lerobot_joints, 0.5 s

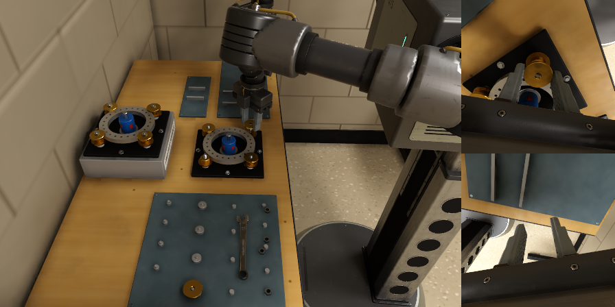R joints 117 58 -122 127 -75 6 -55, 410 -383 160, 0 1 -100, 50 -87 0, 36. L joints 94 -17 -110 86 -69 5 62, 420 -97 62, 0 0 -100, -75 66 0, 39. Torso joints 735. Base. Camera 399 752 727, 7 -73 -68, -100 -10 0
{"right_j1.pos": 117.1, "right_j2.pos": 58.4, "right_j3.pos": -121.6, "right_j4.pos": 126.7, "right_j5.pos": -75.1, "right_j6.pos": 6.4, "right_j7.pos": -54.6, "right_grip.pos": 32, "left_j1.pos": 94.1, "left_j2.pos": -16.6, "left_j3.pos": -110.4, "left_j4.pos": 86.4, "left_j5.pos": -68.9, "left_j6.pos": 5.1, "left_j7.pos": 61.8, "left_grip.pos": 35, "t1.pos": 734.9, "forward.pos": 0.0, "left.pos": 0.0, "turn_left.pos": 0.0}

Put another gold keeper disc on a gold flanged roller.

{"right_j1.pos": 117.1, "right_j2.pos": 58.4, "right_j3.pos": -121.6, "right_j4.pos": 126.7, "right_j5.pos": -75.1, "right_j6.pos": 6.4, "right_j7.pos": -54.6, "right_grip.pos": 32, "left_j1.pos": 93.9, "left_j2.pos": -16.7, "left_j3.pos": -110.5, "left_j4.pos": 86.2, "left_j5.pos": -68.8, "left_j6.pos": 4.9, "left_j7.pos": 61.7, "left_grip.pos": 0, "t1.pos": 734.9, "forward.pos": 0.0, "left.pos": 0.0, "turn_left.pos": 0.0}
